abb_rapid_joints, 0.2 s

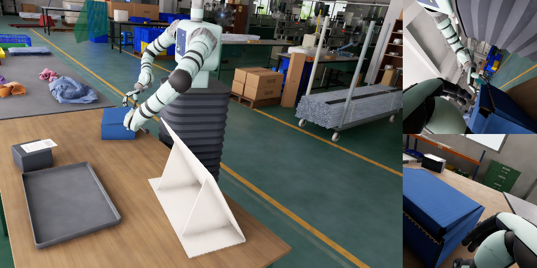R joints 31 52 -82 120 4 -57 123, 320 -97 874, 3 40 -91, 99 10 8, 20, tips 13 23 104, 18 56 105, 4 56 105. L joints 41 59 -86 84 -16 59 7, 349 167 895, 21 -64 -74, 27 76 -58, 75, tips 12 4 105, 17 -83 106, 3 -83 105. Torso joints 381. Base. Camera 479 1553 1462, -32 -86 -40, -95 30 10
T_ROB_R: MoveAbsJ [31.2,52.3,-82.3,119.7,4.0,-56.9,123.2], vmax, fine, tool0;
T_ROB_R: g_MoveTo 20.1;
T_ROB_R: Set_thumb [12.9,23.0,104.0];
T_ROB_R: Set_index [17.5,55.7,105.4];
T_ROB_R: Set_middle [3.7,55.7,104.9];
T_ROB_L: MoveAbsJ [40.5,59.3,-85.7,83.8,-16.4,59.1,6.7], vmax, fine, tool0;
T_ROB_L: g_MoveTo 74.9;
T_ROB_L: Set_thumb [12.3,4.2,104.8];
T_ROB_L: Set_index [17.4,-83.4,105.6];
T_ROB_L: Set_middle [3.2,-83.1,105.2];
Set_torso [380.7];
Set_base [0.0,0.0,0.0];

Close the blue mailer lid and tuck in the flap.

T_ROB_R: MoveAbsJ [30.1,50.9,-82.2,117.3,2.0,-55.5,123.3], vmax, fine, tool0;
T_ROB_R: g_MoveTo 20.4;
T_ROB_R: Set_thumb [13.0,22.8,104.0];
T_ROB_R: Set_index [17.5,55.9,104.9];
T_ROB_R: Set_middle [3.7,55.9,105.0];
T_ROB_L: MoveAbsJ [40.3,58.7,-85.8,83.3,-16.6,58.5,6.4], vmax, fine, tool0;
T_ROB_L: g_MoveTo 74.8;
T_ROB_L: Set_thumb [12.4,4.1,104.9];
T_ROB_L: Set_index [17.3,-83.4,105.6];
T_ROB_L: Set_middle [3.2,-83.0,105.2];
Set_base [0.1,-0.1,0.0];
